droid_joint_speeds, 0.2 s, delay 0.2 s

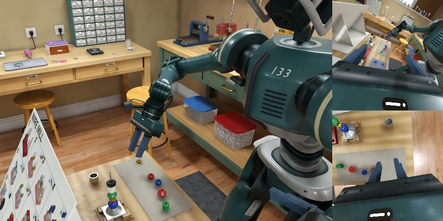R joints 50 58 -63 129 -132 76 48, 431 -184 75, 46 16 -87, 33 -94 0, 35. L joints -7 42 38 112 128 -93 134, 337 314 246, 24 -96 -17, -95 -27 17, 110. Torso joints 430. Base. Camera 597 636 630, -28 -85 -44, -95 31 0

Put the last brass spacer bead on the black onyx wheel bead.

[-0.09, 0.17, 0.01, 0.02, 0.01, -0.16, -0.02, 0.69, 0.00, 0.00, 0.00, 0.01, 0.00, 0.00, 0.00, 0.00, 0.000, 0.000, 0.000, 0.00]
